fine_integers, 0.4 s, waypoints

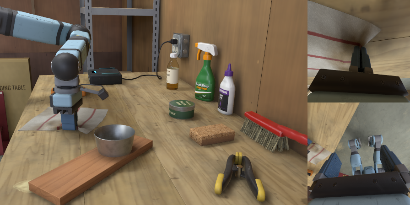R 510 25 225, 0 0 -100, 0 -100 0, 94. L 496 330 13, 0 0 -100, 43 -90 0, 3. Camera 1097 -246 337, -47 83 -30, 87 49 2
51021,2508,22527,-31402,5,-2,9400,49637,33026,1327,-30655,-6848,-47,251

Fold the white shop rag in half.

51057,2593,22501,-31408,-1,7,9400,49480,33411,1423,-31295,-7005,-245,0
